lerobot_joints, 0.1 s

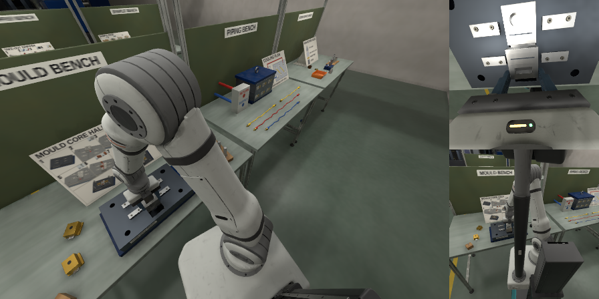R joints -37 20 127 5 31 15, 380 256 101, -1 5 -100, 30 -95 -5, 58. Torso joints 533. Base. Head -29 47. Camera -6 112 714, 60 -33 -73, -48 -88 0
{"j1.pos": -37.1, "j2.pos": 20.0, "j3.pos": 127.5, "j4.pos": 5.4, "j5.pos": 31.1, "j6.pos": 14.7, "grip.pos": 53, "t1.pos": 532.7, "forward.pos": 0.0, "left.pos": 0.0, "turn_left.pos": 0.0, "pan.pos": -28.7, "tilt.pos": 46.9}

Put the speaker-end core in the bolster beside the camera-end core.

{"j1.pos": -37.0, "j2.pos": 20.1, "j3.pos": 127.8, "j4.pos": 5.4, "j5.pos": 30.4, "j6.pos": 14.7, "grip.pos": 43, "t1.pos": 533.1, "forward.pos": 0.0, "left.pos": 0.0, "turn_left.pos": 0.0, "pan.pos": -28.6, "tilt.pos": 47.0}
